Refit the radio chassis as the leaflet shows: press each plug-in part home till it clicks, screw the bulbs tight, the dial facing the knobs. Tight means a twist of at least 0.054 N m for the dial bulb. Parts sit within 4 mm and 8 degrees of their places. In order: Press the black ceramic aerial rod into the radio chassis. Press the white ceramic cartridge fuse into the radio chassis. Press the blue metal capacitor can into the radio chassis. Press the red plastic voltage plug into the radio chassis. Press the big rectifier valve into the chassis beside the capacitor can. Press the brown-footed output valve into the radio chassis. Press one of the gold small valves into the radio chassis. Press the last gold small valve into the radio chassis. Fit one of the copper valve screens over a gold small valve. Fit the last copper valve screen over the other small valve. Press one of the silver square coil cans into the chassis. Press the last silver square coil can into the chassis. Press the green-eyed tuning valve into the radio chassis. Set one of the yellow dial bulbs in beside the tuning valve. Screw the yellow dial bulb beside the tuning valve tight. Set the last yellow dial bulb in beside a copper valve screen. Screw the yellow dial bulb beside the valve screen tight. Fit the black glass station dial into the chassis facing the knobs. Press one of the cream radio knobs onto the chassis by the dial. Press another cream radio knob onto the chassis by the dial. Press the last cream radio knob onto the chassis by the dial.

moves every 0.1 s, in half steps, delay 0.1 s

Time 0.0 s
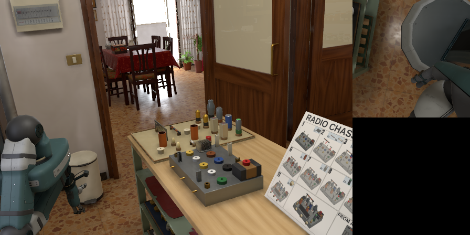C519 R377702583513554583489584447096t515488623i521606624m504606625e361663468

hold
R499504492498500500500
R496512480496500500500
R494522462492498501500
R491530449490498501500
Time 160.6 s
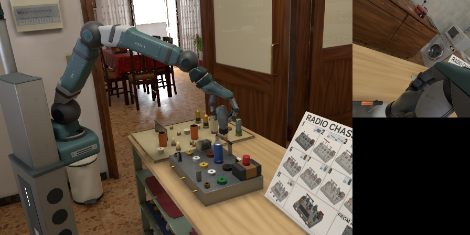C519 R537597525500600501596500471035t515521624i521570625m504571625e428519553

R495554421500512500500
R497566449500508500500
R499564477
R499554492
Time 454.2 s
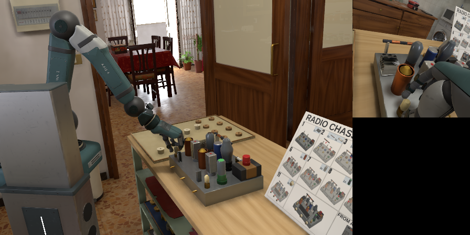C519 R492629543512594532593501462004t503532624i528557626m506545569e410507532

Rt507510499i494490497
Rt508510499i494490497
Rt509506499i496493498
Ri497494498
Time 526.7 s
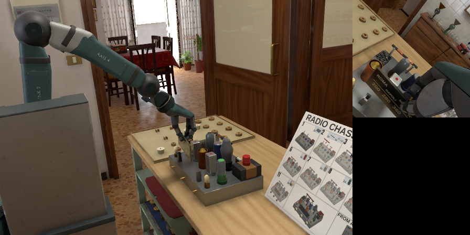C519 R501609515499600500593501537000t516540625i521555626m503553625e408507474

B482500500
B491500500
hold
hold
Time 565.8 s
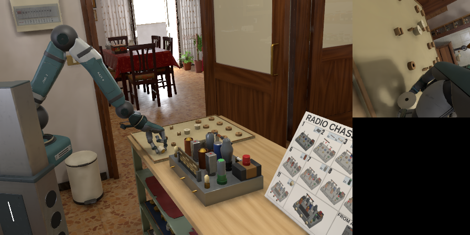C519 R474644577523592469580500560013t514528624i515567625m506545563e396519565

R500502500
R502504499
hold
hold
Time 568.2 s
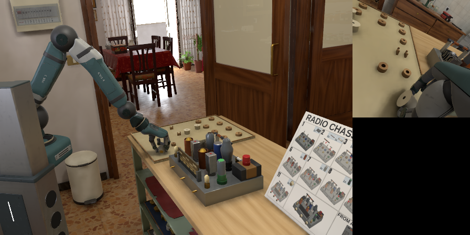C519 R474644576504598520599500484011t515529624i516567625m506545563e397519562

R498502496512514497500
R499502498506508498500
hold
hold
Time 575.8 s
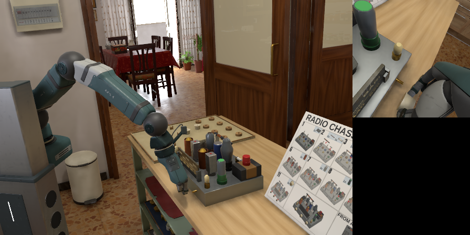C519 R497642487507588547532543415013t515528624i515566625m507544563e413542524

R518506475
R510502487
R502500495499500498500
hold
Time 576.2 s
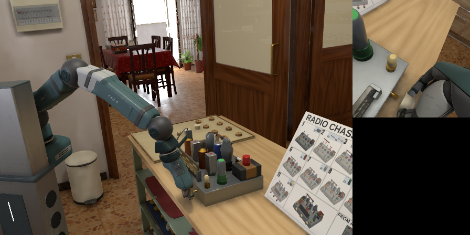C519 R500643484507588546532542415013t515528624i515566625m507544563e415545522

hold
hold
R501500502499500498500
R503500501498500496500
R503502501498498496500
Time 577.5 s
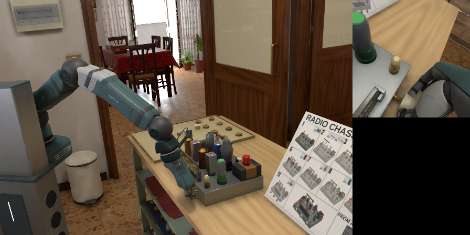C519 R502643485509589545534540415013t515528624i515566625m507544563e415545523

R505500502
R505500502
R505498502
hold
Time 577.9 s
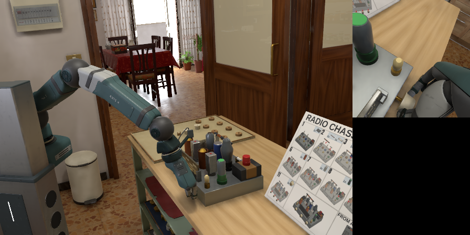C519 R503643485509589545534540415013t515528624i515566625m507544563e415546523

R503500503
R503500503
R505500502
hold
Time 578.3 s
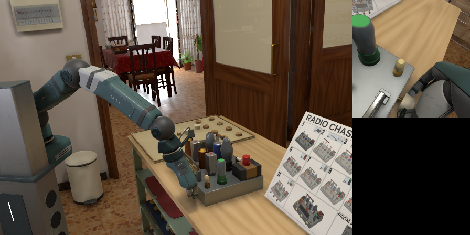C519 R504643485509589545534540415012t515528624i515566625m507544563e416546523

R505500502
hold
R503500503501500502500
R503500501
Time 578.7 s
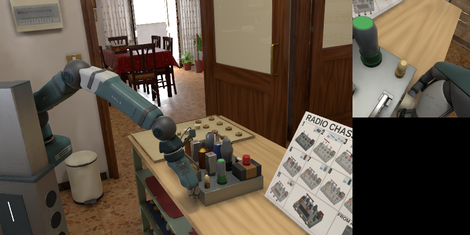C519 R504643486509589545534540415012t515528624i515566625m507544563e416547523

R505500502
R505498502
R504498500
R504498500
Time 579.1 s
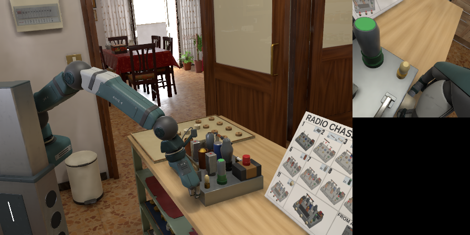C519 R505643486508588546534541415012t515528624i515566625m507544563e417548523

hold
R500500500t504511498m500501500
hold
hold
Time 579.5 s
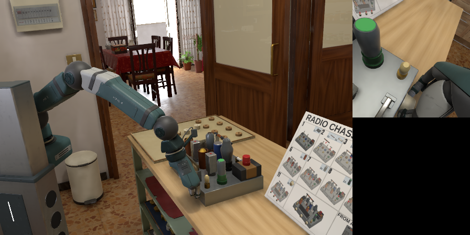C519 R505643486508588546534541415013t515528624i515566625m507545563e417548523

hold
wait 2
Rt502514496i502487497
R503498501t502517495i502484496
R503498503t502518494
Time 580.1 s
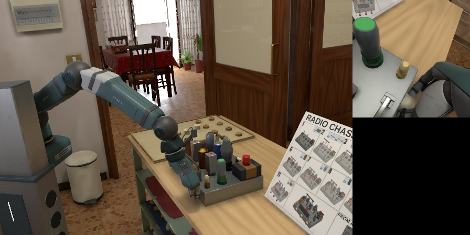C519 R505643486508588546534541415013t515528624i515566625m507545563e417548523

Rt503519495i503482495
R505500502
hold
R508498503
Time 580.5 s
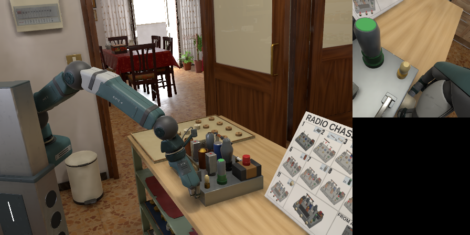C519 R505643486508588546534541415012t514529624i515566625m507545563e417548523

hold
R508500503
R508500503
R510500504499498498500
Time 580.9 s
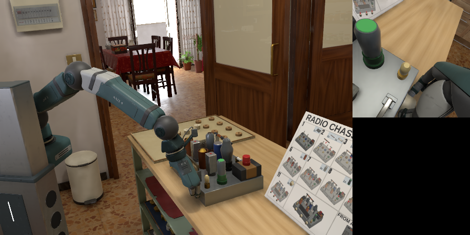C519 R506643486508588546534541415012t513529624i515566625m507545563e417548523

hold
R510500504
Rt506518494
R509498505
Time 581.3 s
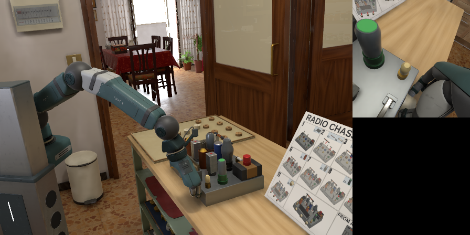C519 R506643486508588546535541415012t513529624i515567625m507545563e418548523

R509498507
R511498506
hold
hold
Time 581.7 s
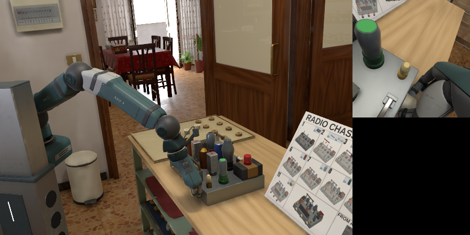C519 R507643486508588546535541415012t514530624i515567626m507545563e418549523

hold
Rt507519494i504478493
R507500506t507521493i504476492
R509500505
Rt507522493
R509500507
R509502507
R509502507500498500500
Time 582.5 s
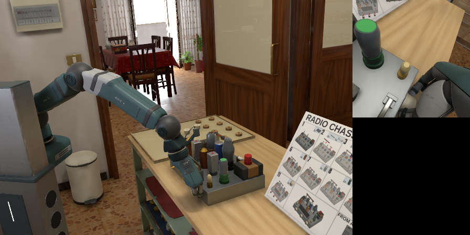C519 R507643487509588546535541415011t514530624i515567626m507545563e418549523

R511502506
hold
hold
R509502507
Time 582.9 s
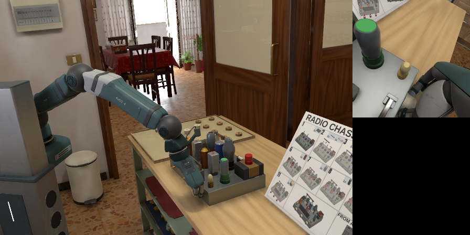C519 R508643487508588546535541416012t514530624i515567626m507545563e419550523

hold
R510502509
hold
R510502509
hold
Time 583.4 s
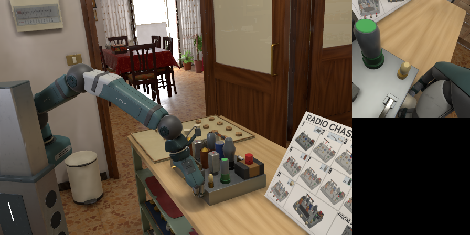C519 R509643487508588546535541416011t514530624i515567626m507545563e419550523

hold
hold
R504502505t508520493i504477492
Rt508518494i503479493
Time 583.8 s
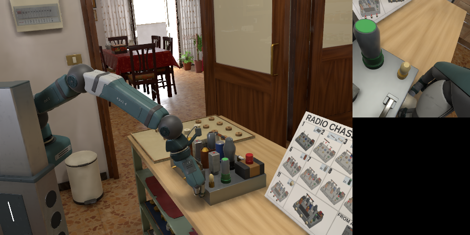C519 R509643487508588546535541416012t514530624i515567626m507545563e419550523

R502502504t507517495i503481494
hold
R500500504t506516495i503482494
R497500503t505515496i503482495
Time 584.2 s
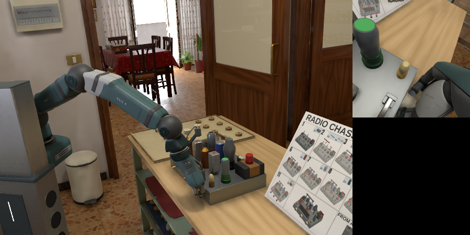C519 R509643487508588546535540416012t517530624i515568626m507545563e419550523

R497502503i503483495
R497502503t503514496
R496502502500502500500
R496502502t502513496
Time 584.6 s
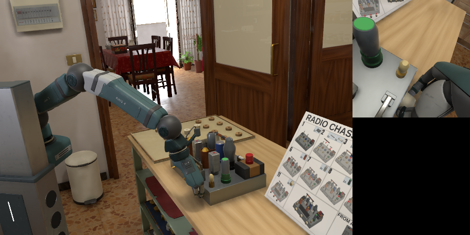C519 R508643487509589546535540415012t518530624i515568626m507545563e418549523

R494502502i502483495
hold
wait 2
Rt500513496
hold
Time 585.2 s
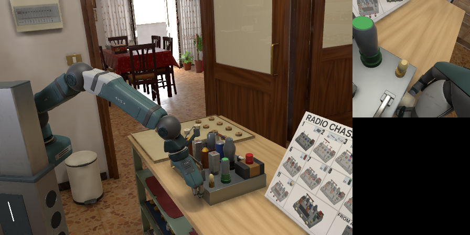C519 R508643487509589546535540415011t518530624i515568625m507545563e418549523

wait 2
R497500499
R497500497t499512496
R497500497
R497500497
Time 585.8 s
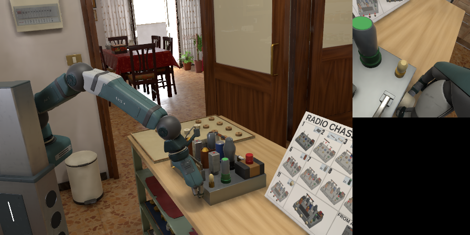C519 R508643486509589546535540415012t517529624i515567625m507545563e418549523

R497498497
hold
hold
R499500498
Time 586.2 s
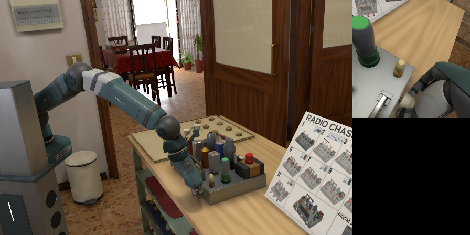C519 R507643486509589546535540415012t517529624i515566625m507545563e418549523

Rt500515496i503484495
hold
hold
hold
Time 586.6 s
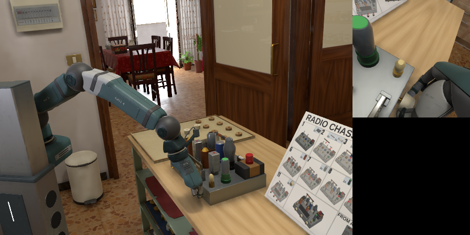C519 R507643486509589546535540415012t517528624i516566625m507545563e418549523

R496498500t500515496i502485496
R493500499t500514496i502486496
R492500497499500498500
R492500497t500513497
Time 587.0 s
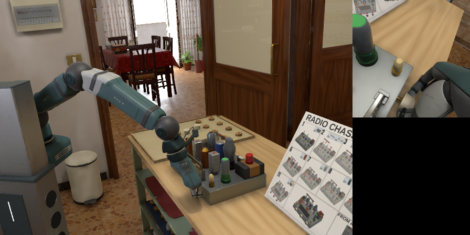C519 R506643485509589545535540415012t516528624i516566625m507545563e417548523

R490500498499500498500
R490498498
R492498497499500498500
R495500498
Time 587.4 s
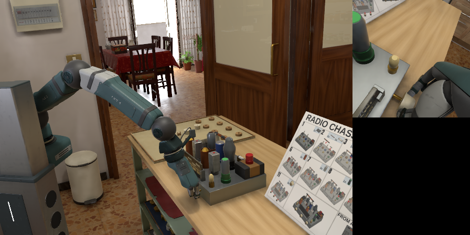C519 R504643485510589544535539415013t516528624i516566625m507545563e416546523

R496500500
Ri502487497
hold
hold
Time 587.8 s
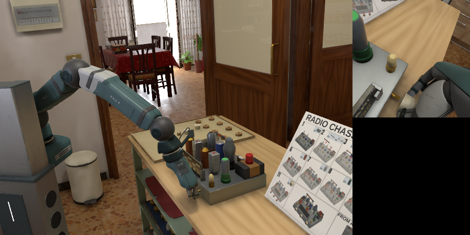C519 R504643485510589544535538415013t515528624i516566625m507545563e416546523

Ri501487496
R502500499501500502500
R504500498502500504500
R504502498502498504500
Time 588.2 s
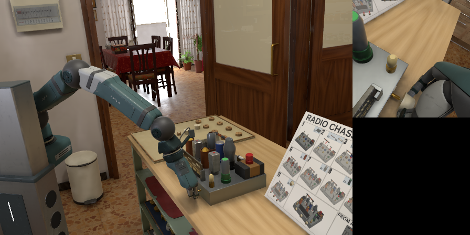C519 R504643484509589545535540415013t515528624i515566625m507545563e416547523

R504500500502498504500
R504498500501500502500
R504498500
R503502501
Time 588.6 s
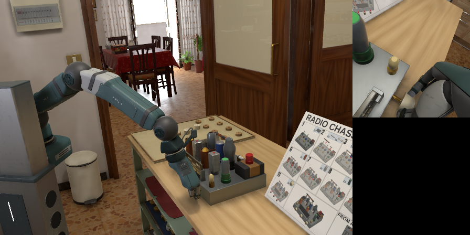C519 R505643484507589546535541415013t515528624i515566625m507545563e417548522

R503502503
R505500502
R505500502
R506500504
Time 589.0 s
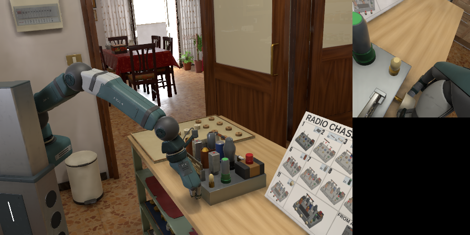C519 R506643485507589546535541416013t515528624i515566625m507545563e418549522

R506500504
R505500502
R505500502501500502500
R505500502
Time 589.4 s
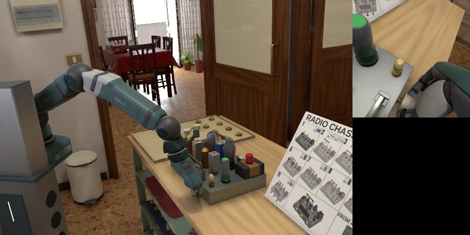C519 R507643486507588546535541416013t515528624i515566625m507545563e418550523

R505500502
R503500503
R503500503
hold
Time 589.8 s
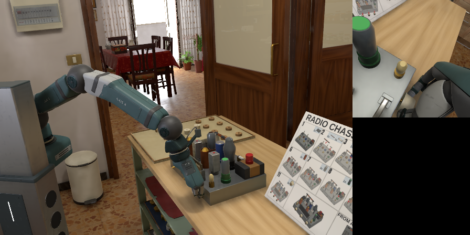C519 R508643486507588546535542416013t515528624i515566625m507545563e419551523

R503500501
R504500500
R505500502
hold
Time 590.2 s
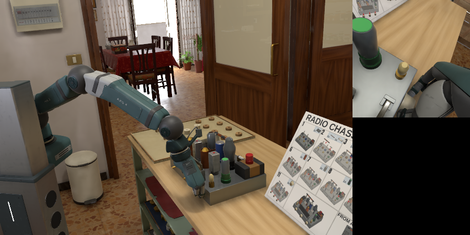C519 R509643486507588547535542416013t515527624i515566625m507545563e419551523

R503500501
hold
R503500501
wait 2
R505502502500500500500t504521493i503481494
Rt505526491i504476492
R505502502i504476491
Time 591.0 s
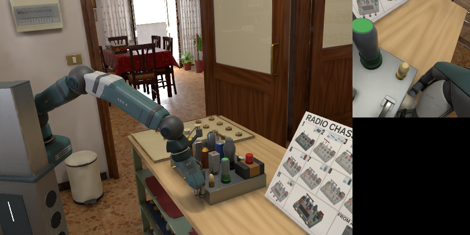C519 R509643486507588547534542416012t514528624i515565625m507545563e420552523

R508504503t505526491
R508506503
R509506505
R510508504
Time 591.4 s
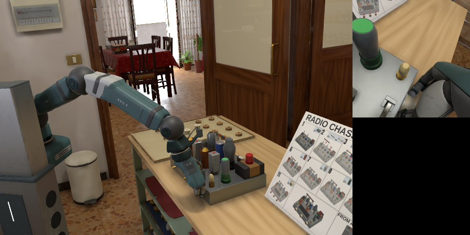C519 R509643486507588547534542416012t513528624i515565625m507545563e420552523

R511510506
R511510506
R513510505t508527490i504478492
R512512508500498500500
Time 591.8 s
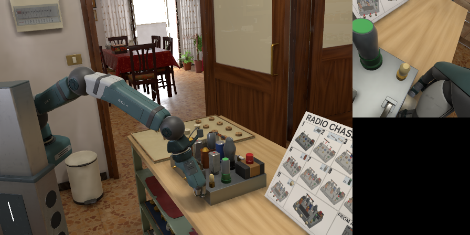C519 R510644486507588547534542416013t512527624i515564625m507545563e420553523

R512512508t505527491i504477492
hold
hold
hold
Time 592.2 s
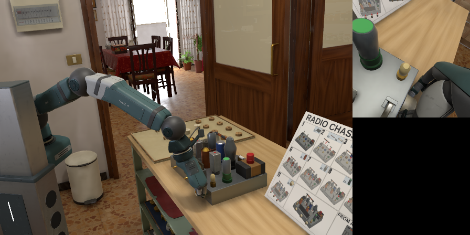C519 R511644486507588547535542416013t512527624i515564625m507545563e421554523

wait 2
R505510507t505523493i503480493
R504508505500500500500t505521494i503483494
R502504504t505519495i503484495
R500502504t505518496i503485496
R499502503t504517496i502486496
R499500503t504515496i502486496
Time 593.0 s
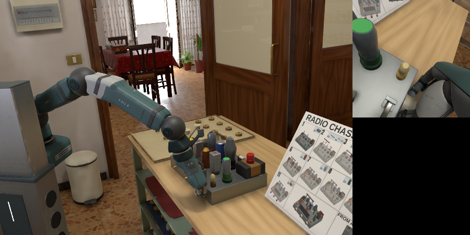C519 R510643486507588547535542416013t513527624i516565625m507545563e420553523

Ri502486496
R501502502t503514496i502487496
hold
hold
Rt501507499i501493499
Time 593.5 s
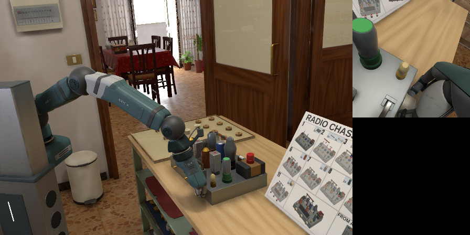C519 R510643486507588547535542416013t514527624i515566625m507545563e420553523

Rt500500501i500500501
Rt500498500i500502500
Rt500496500i500504500
Rt501491499i500508499m500499503
Ri500508500m500498507
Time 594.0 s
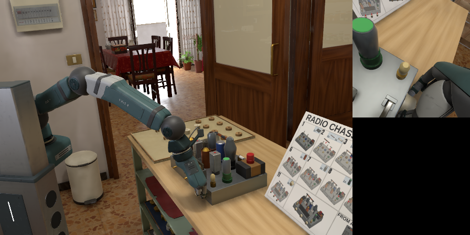C519 R510644487507588547535542416018t513524625i515569626m507545563e420553523

Rt501495500i500505500m500498507
Rt501499500m500500506
Rm500500505
hold
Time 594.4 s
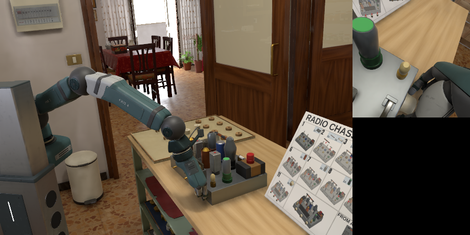C519 R510644487507588547535542416027t515518624i515575625m507543571e420553523

hold
R487498495500502500500
R472494490500504500500
R458482492498506496500
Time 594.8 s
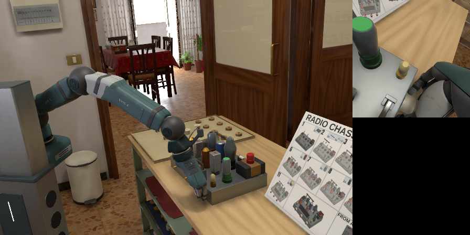C519 R508643486507588546534542416026t515518624i515575625m507543574e418550523

R450468499498506494500
R454444519495504489500
R465426541494500485500
R470420558493498483500
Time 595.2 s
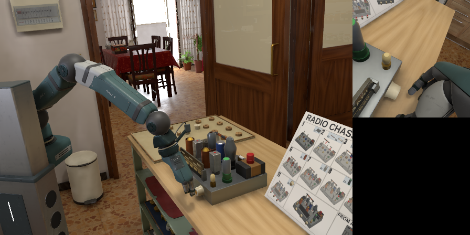C519 R499634488515589544534537413026t515518624i515575625m507543574e408534528

R474426567493496483500
R480438578495494483500
R488450590497494482500
R492466599499492483500
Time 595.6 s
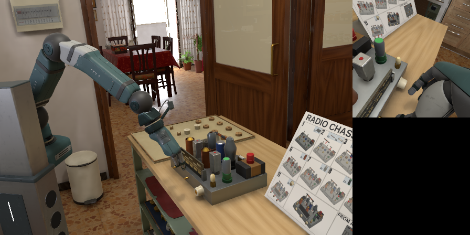C519 R495619503526588540541527413026t515518624i515575625m507543574e395520539

R496476604499490483500
R500480604499490483500
R499482602502490484500
R498482605502488484500
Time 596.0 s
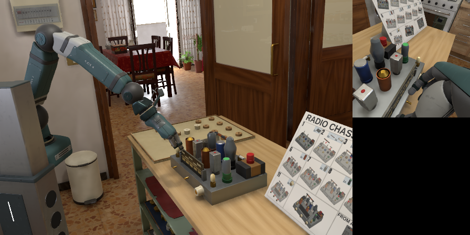C519 R494614524535584541550521416026t515518624i515575625m507543574e388515547

R500482608504486483500
R502484610504486483500
R504488609506486482500
R504494607506486484500
